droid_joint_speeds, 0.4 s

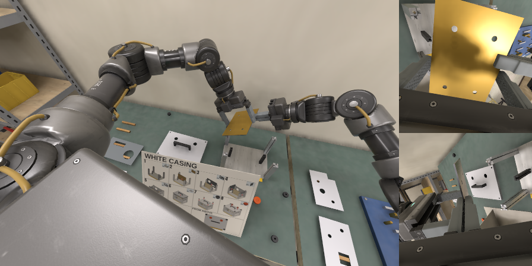R joints 68 14 -56 74 -66 6 -40, 600 57 296, 0 82 -57, -1 -57 -82, 1. L joints 86 33 -85 90 -63 15 -30, 573 106 276, -1 -57 -82, 0 -82 57, 109. Torso joints 893. Base. Camera 117 37 733, 54 31 -78, 49 -87 0

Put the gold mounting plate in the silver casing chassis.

[0.00, 0.00, 0.00, 0.00, 0.00, 0.00, 0.00, 1.00, 0.00, -0.01, 0.00, -0.01, 0.00, 0.00, -0.01, 0.00, 0.000, 0.000, 0.000, 0.000]
